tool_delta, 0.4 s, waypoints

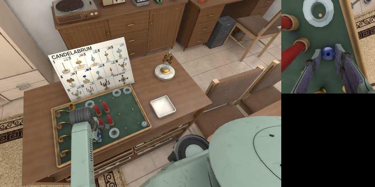R -216 737 216, 0 100 0, 3 0 -100, 30. Base. Camera 763, 1 83 55, 100 -2 0

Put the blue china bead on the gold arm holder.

R504496382500500499495
